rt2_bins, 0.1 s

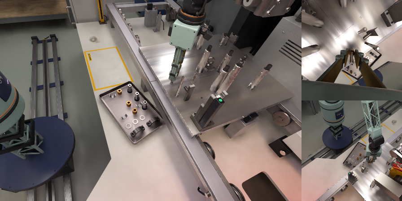R 818 -195 264, -1 0 -100, -73 -68 0, 25. Base. Camera 473 -614 727, 31 53 -79, 91 -39 9

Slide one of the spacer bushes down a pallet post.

0 128 129 123 128 128 128 228 128 128 128
